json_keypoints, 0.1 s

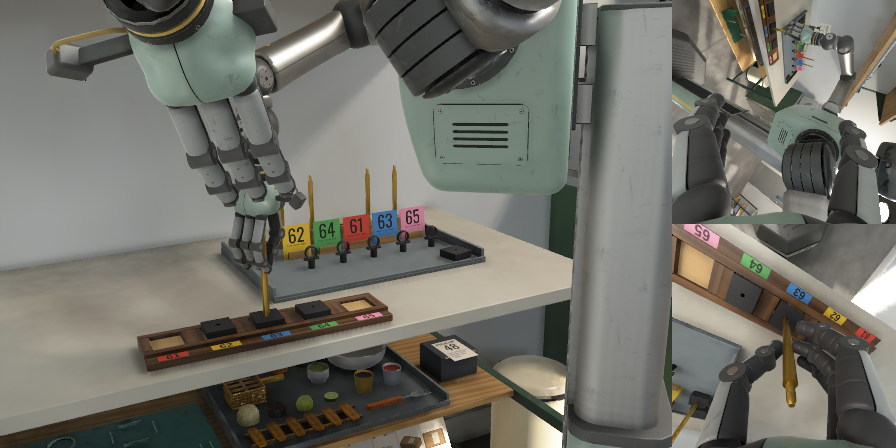R 457 -201 141, 0 0 -100, 25 97 0, 7, tips 0 -9 145, 23 22 146, 0 16 145, -23 23 146. L 205 367 477, 11 -88 -47, 24 -44 87, 126, tips 0 76 145, 23 -74 147, 0 -74 147, -23 -74 147. Base. Camera -37 876 527, 30 -91 -27, -95 -31 -3
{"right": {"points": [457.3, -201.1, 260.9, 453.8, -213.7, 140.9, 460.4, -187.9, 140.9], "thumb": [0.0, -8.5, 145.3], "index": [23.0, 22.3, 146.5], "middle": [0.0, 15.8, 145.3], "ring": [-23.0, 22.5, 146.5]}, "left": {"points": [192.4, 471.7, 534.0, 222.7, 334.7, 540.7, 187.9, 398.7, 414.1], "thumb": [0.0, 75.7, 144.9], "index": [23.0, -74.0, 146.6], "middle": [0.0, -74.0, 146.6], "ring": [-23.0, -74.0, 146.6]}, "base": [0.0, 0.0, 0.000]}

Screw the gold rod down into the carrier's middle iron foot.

{"right": {"points": [455.2, -199.7, 260.5, 448.4, -207.0, 140.5, 461.7, -192.0, 140.5], "thumb": [0.0, 1.6, 140.9], "index": [23.0, 21.9, 146.5], "middle": [0.0, 4.2, 140.8], "ring": [-23.0, 22.7, 146.5]}, "left": {"points": [192.4, 471.9, 534.5, 222.8, 334.9, 541.2, 188.0, 398.9, 414.6], "index": [23.0, -74.1, 146.5], "middle": [0.0, -74.1, 146.5], "ring": [-23.0, -74.1, 146.5]}}
